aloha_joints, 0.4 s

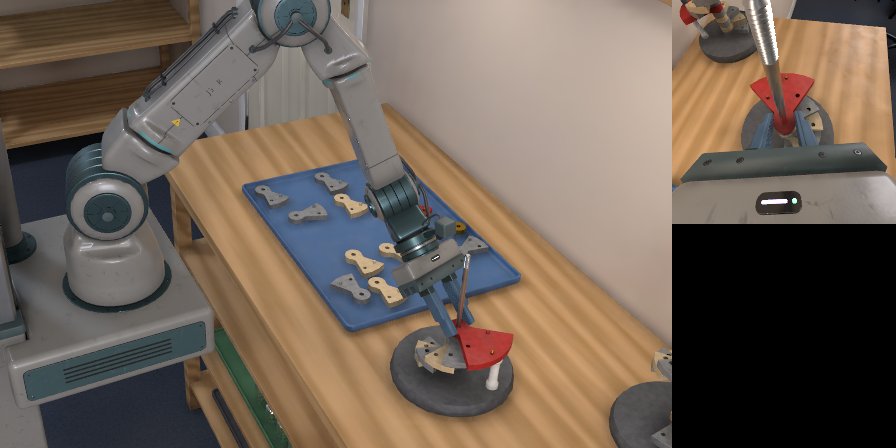R joints 15 39 -3 120 -99 36 -30, 514 -274 105, 19 -68 -71, -96 -28 0, 31. Torso joints 555. Base. Camera -186 -1152 1024, 40 73 -56, 89 -46 3
[0.254, 0.680, -0.044, 2.096, -1.731, 0.621, -0.521, 0.28, 0.555, 0.000, 0.000, 0.000]

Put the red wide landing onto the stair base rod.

[0.254, 0.687, -0.045, 2.094, -1.740, 0.624, -0.510, 0.19, 0.555, 0.000, 0.000, 0.000]
